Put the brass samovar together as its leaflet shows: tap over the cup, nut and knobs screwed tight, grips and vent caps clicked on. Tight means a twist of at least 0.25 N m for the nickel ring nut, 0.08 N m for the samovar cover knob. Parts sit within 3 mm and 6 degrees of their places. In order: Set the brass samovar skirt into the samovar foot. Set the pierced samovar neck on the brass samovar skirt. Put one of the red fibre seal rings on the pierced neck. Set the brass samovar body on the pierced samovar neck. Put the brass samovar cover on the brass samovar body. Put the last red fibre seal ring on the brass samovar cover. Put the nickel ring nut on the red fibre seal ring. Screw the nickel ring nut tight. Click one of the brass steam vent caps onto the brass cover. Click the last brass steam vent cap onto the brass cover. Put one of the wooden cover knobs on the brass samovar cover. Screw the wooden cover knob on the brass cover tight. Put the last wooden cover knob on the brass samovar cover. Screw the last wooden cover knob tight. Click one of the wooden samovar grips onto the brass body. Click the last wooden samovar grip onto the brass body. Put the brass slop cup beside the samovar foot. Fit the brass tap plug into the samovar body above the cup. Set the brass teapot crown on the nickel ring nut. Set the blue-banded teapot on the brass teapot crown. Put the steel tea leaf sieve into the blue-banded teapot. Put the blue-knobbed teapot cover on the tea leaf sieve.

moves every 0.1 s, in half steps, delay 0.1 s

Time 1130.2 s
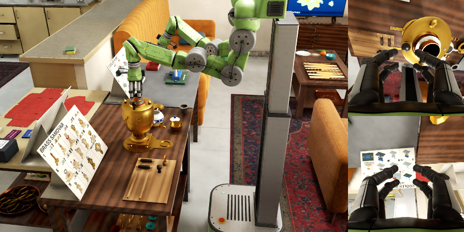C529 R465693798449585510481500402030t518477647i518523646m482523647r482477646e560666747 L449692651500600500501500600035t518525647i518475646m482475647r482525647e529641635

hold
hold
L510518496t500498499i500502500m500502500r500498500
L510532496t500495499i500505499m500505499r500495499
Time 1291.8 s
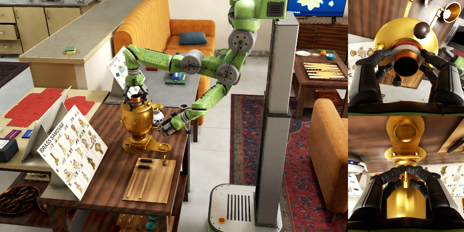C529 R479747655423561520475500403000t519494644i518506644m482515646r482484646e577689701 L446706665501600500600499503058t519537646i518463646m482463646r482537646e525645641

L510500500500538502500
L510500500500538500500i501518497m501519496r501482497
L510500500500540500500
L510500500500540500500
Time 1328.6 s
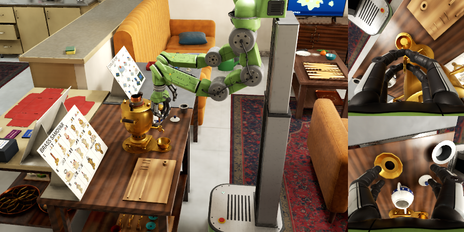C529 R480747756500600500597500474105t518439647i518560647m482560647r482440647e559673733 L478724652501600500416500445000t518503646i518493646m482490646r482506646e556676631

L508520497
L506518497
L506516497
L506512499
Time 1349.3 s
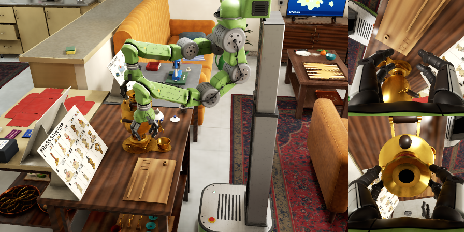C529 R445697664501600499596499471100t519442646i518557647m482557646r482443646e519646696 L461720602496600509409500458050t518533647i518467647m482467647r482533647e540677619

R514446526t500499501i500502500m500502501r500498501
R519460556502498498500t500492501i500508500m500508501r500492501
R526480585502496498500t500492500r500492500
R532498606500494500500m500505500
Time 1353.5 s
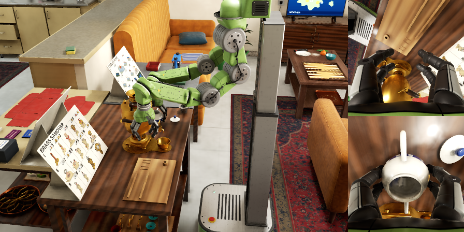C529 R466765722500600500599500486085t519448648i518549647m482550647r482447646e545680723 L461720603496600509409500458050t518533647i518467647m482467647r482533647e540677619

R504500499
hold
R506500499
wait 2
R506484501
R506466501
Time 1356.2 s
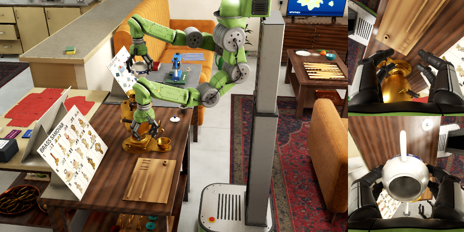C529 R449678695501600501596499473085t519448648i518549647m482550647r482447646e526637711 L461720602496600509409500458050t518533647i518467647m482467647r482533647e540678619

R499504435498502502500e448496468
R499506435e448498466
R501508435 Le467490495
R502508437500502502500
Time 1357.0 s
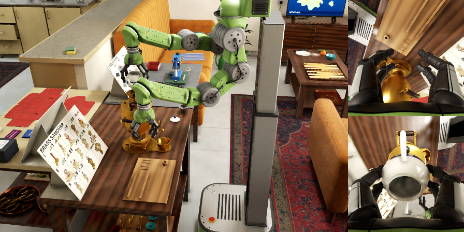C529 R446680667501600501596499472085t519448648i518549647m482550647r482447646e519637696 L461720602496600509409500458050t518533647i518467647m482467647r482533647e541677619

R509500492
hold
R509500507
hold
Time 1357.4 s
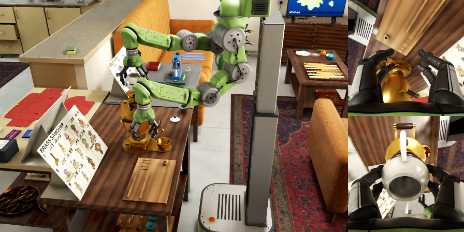C529 R446680664501600500596499472085t519448648i518549647m482550647r482447646e519637696 L461720603496600509409500458050t518533647i518467647m482467647r482533647e541677619

hold
hold
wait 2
R511500506
hold
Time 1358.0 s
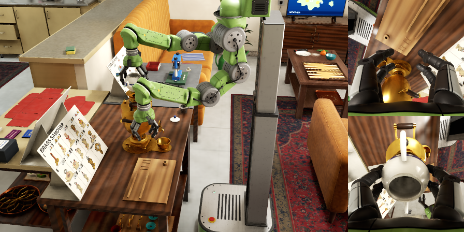C529 R446680664501600500596499472085t519448648i518549647m482550647r482447646e519637696 L461720602496600509409500458050t518533647i518467647m482467647r482533647e541677619

hold
hold
R511510504
R511520504500502502500
R511526506
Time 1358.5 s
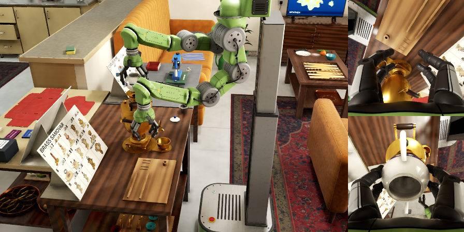C529 R446682664501600500596499471085t519448648i518549647m482550647r482447646e519639696 L461720602496600509409500458050t518533647i518467647m482467647r482533647e541677619

R511526506
R511524506
R509518505
R509514505
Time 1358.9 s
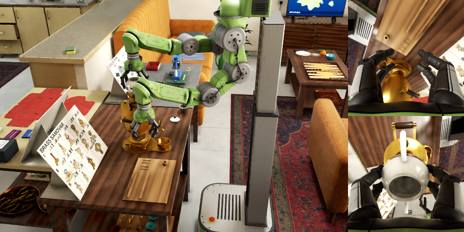C529 R446687665500600500596500471085t519448648i518549647m482550647r482447646e520643696 L461720602496600509409500458050t518533647i518467647m482467647r482533647e541677619

R509510505
R509506505500500500500
hold
hold
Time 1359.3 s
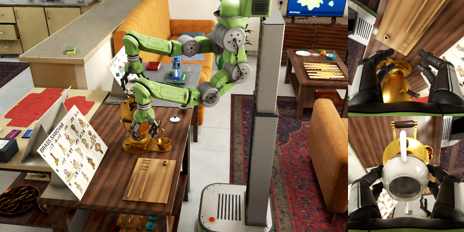C529 R446689665500600500596500470085t519448648i518549647m482550647r482447646e520644696 L461720602496600509409500458050t518533647i518467647m482467647r482533647e541677619

Rt499504500i500490500m500490500r500513500
R509500505t500501500i500500501m500500501r500500501
Rt500499500i500501500m500501500r500499500
Rt500498500i500501500m500501500r500499500
Rt500498500i500501500m500501500r500498500
R511498504t500497500i500502500m500502500r500498500
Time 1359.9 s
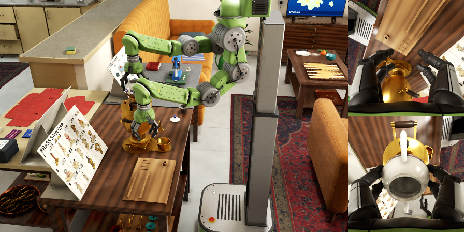C529 R446689665500600500596500470090t519446647i518551647m482553647r482444646e520644696 L461720602496600509409500458050t518533647i518467647m482467647r482533647e541677619

R511482504t500493500i500511500m500510500r500492500
R509464505i500510500m500508500r500494500
R509446505t500496499i500506499r500497500
R510438509500502500500t499507499i500498499m500497499r500504500
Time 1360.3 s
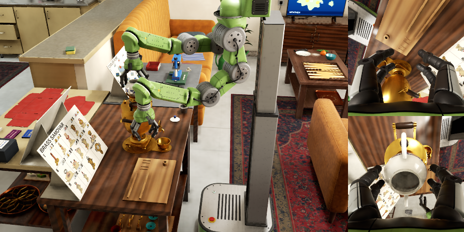C529 R446682665500600500596500470106t519439647i518561647m482561647r482438647e520639696 L461720602496600509409500458050t518533647i518467647m482467647r482533647e541677619

R513444526500506500500t499509499i500491499m500491499r500510500
R514458548500512500500t500506500i500488500m500488500r500512500
R517480578500522500500t500506500i500494500m500494500r500505500
R518496605500530500500t500505500i500495500m500496500r500505500
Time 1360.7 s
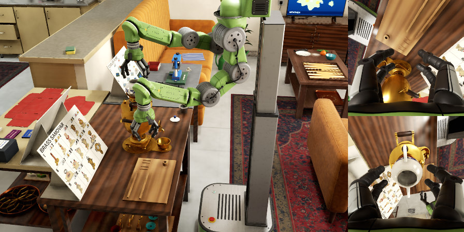C529 R447674674500600500592500461086t518448647i518550646m482550646r482449647e522634701 L461720602496600509409500458050t518533647i518467647m482467647r482533647e541677619

R524510618500536500500t500499500i500494500m500494500r500506500
R530518617500538500500t500496500i500498500m500498500r500502500
R537534609502540500500t500502500
R545552602502542500500t500506500i500494500m500494500r500507500
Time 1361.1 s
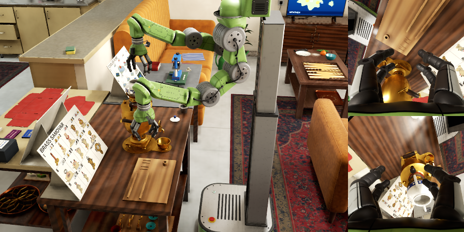C529 R451678698500600499578500437083t518448647i518547646m482547646r482452647e529641713 L461720603496600509409500458050t518533647i518467647m482467647r482533647e540677619

R552568591502544500500t500504500i500501500m500501500r500499500
R557578584502544498500r500499500
R556582582502544498500t500499500
R556582580502542500500
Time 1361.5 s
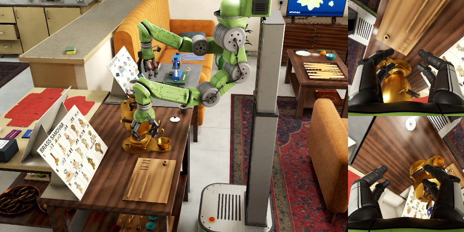C529 R461693717500600500553500415079t518452647i518547646m482547646r482453647e539655722 L461720602496600509409500458050t518533647i518467647m482467647r482533647e540677619

R560582577502540500500r500499500
R561580575500540498500
R564580568500536498500
R569580563502532500500
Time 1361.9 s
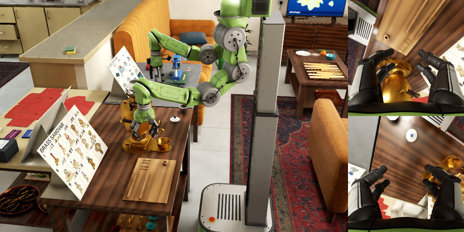C529 R473710733500600499526499403080t518452647i518548646m482548646r482452647e551670727 L461720603496600509409500458050t518533647i518467647m482467647r482533647e540677619

R575580558502528500500
R578578554502524500500
R581578549500522500500
R583578545500520500500
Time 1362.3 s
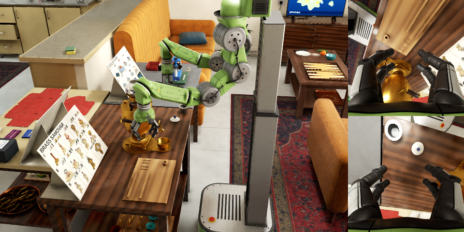C529 R489727746500600499507499400080t518452647i518548646m482548646r482452647e567681727 L461720603496600509409500458050t518533647i518467647m482467647r482533647e540677619

R582578543502518500500
R578574540502516500500
R568562533502514500500
R555550525502510500500
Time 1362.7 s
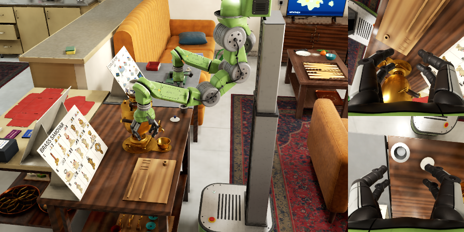C529 R504742755500600500495500400080t518452647i518548646m482548646r482452647e580686724 L461720603496600509409500458050t518533647i518467647m482467647r482533647e540677619

R537534518500506500500
R524520510500504500500
R513510506
hold
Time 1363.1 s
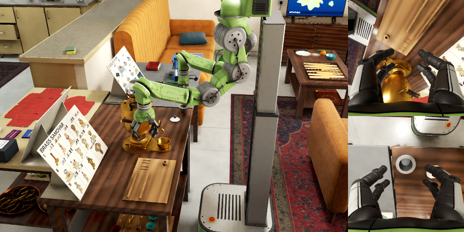C529 R509747757500600500491500400080t518452647i518548646m482548646r482452647e583687722 L461720603496600509409500458050t518533647i518467647m482467647r482533647e540677619

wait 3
R504502499
R504504497
hold
R504502499
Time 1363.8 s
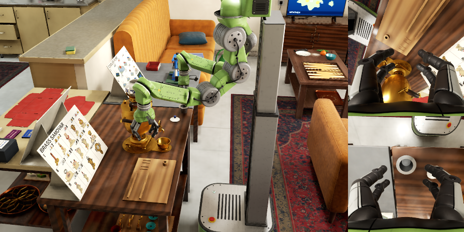C529 R509747757500600500491500400080t518452647i518548646m482548646r482452647e583687722 L461720603496600509409500458050t518533647i518467647m482467647r482533647e540677619

hold
hold
R504520499
R504536501
R502544502
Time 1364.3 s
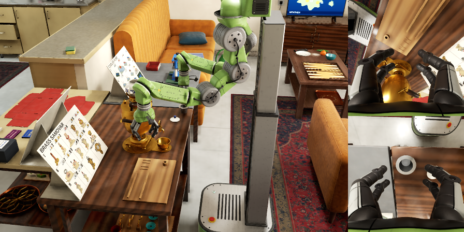C529 R510750757500600500491500400080t518452647i518548646m482548646r482452647e583688722 L461720603496600509409500458050t518533647i518467647m482467647r482533647e540677619

R504546501
R504544501
R504540499t500503500i500497500m500497500r500503500
R504532499t500508500i500491500m500491500r500508500
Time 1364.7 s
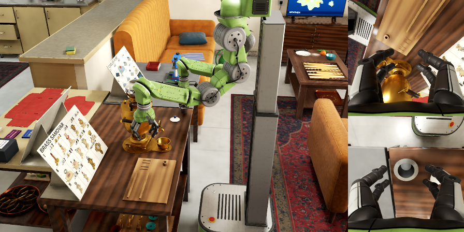C529 R509759757500600500491500400080t518452647i518548646m482548646r482452647e583690722 L461720603496600509409500458050t518533647i518467647m482467647r482533647e540677619

R504524499t500511500i500488500m500488500r500512500
R504514499t500510500i500488500m500488500r500512500
Rt500511500i500489500m500490500r500511500
Rt500504499i500494499m500494499r500505499
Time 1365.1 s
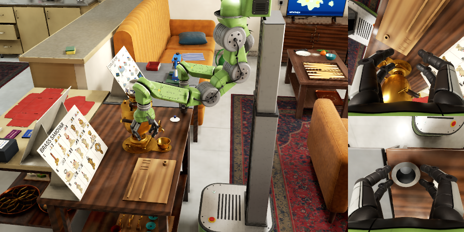C529 R509763757500600500491500400056t518464647i518536646m482536646r482464647e582690722 L461720603496600509409500458050t518533647i518467647m482467647r482533647e540677619

R504502501t500506498i500490498m500490498r500509498
Rt500508498i500486497m500486497r500513497
Ri500487498m500487498
hold
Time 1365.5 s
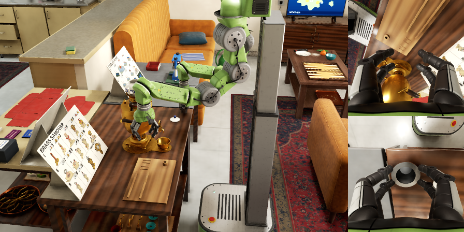C529 R509763757500600500491500400052t518466646i518533646m482533646r482465646e582690722 L461720603496600509409500458050t518533647i518467647m482467647r482533647e540677619

Ri500488498m500488498r500513498
hold
hold
R504484499
R502464500
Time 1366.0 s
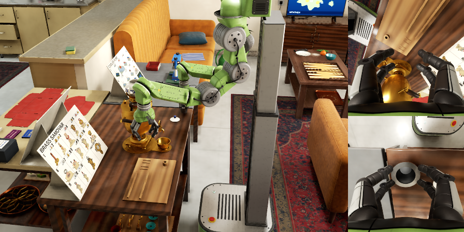C529 R509762757500600500491500400052t519466646i518533646m482533646r482465646e583690722 L461720603496600509409500458050t518533647i518467647m482467647r482533647e540677619

R495452497500496500500
R485444492500490500500
R464440482500478500500
R443436473500466498500
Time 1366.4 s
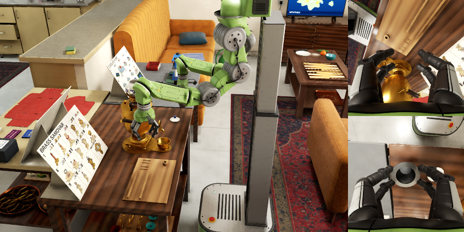C529 R505749755499600500500500400052t519466646i518533646m482533646r482465646e581688723 L461720603496600509409500458050t518533647i518467647m482467647r482533647e540677619

R427430466500460498500
R421426463500456500500
R420424461498454500500
R422422458498454500500
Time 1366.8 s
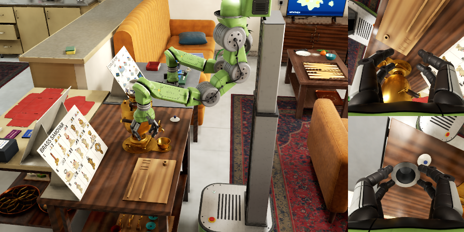C529 R488733747500600500532500405052t519466646i518533646m482533646r482465646e566683727 L461720603496600509409500458050t518533647i518467647m482467647r482533647e540677619

R426420456498458500500
R432416455500460500500
R439414451500464500500
R445412448498468500500
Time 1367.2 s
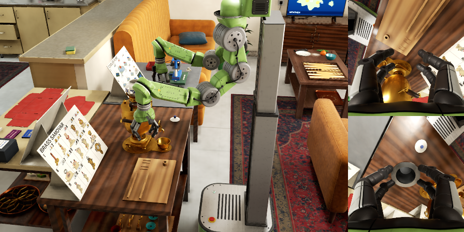C529 R471715736500600501559500419052t519466646i518533646m482533646r482465646e550673727 L461720603496600509409500458050t518533647i518467647m482467647r482533647e540677619

R451410447498470500500
R454406445500472500500
R458406442500474502500
R458406442498474502500
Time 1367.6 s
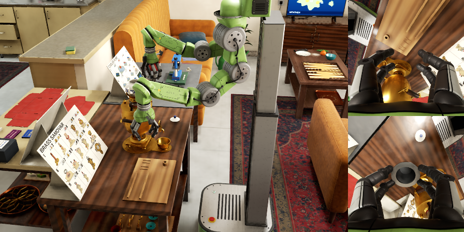C529 R460695724500600500575500433052t519466646i518533646m482533646r482465646e538657724 L461720603496600509409500458050t518533647i518467647m482467647r482533647e540677619

R458406444498474500500
R460408444500476500500
R465416437500476500500
R472426430500476500500
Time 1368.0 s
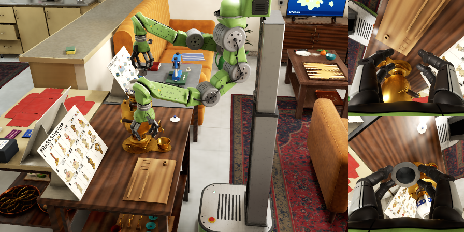C529 R449675710500600500586500449052t519466646i518533646m482533646r482465646e527638718 L461720603496600509409500458050t518533647i518467647m482467647r482533647e541677619

R482442430498480502500
R491452435499486504500e444442471 Le465498496
R497462436499488504500
R501468433499490504500
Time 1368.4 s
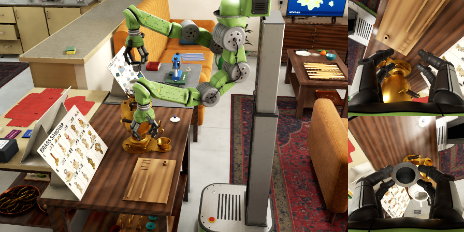C529 R445664695500600500592500460052t519466646i518533646m482533646r482465646e522626711 L461720602496600509409500458050t518533647i518467647m482467647r482533647e540677619

R505482434498490502500
R507486434498490502500
R509490434498492502500
R511492433499494504500
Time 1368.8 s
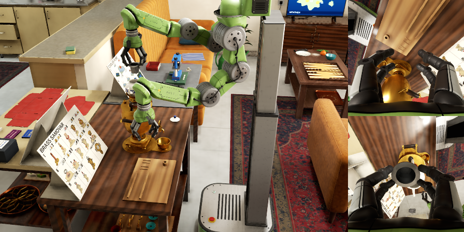C529 R445663679501600500594499467052t519466646i518533646m482533646r482465646e520624703 L461720602496600509409500458050t518533647i518467647m482467647r482533647e540677619

R513492435499494504500
R514492439498494502500
R513492455498494502500
R510494474
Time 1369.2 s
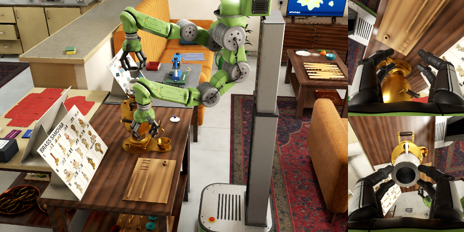C529 R446663666501600501596500471052t519466646i518533646m482533646r482465646e519623696 L461720602496600509409500458050t518533647i518467647m482467647r482533647e541677619

R509494492
hold
hold
hold
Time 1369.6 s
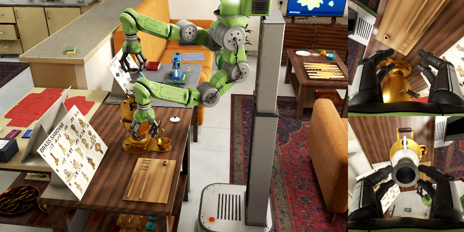C529 R446663664501600501596499471052t519466646i518533646m482533646r482465646e518624695 L461720603496600509409500458050t518533647i518467647m482467647r482533647e541677619

hold
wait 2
R509486505
R509484505
R507480505
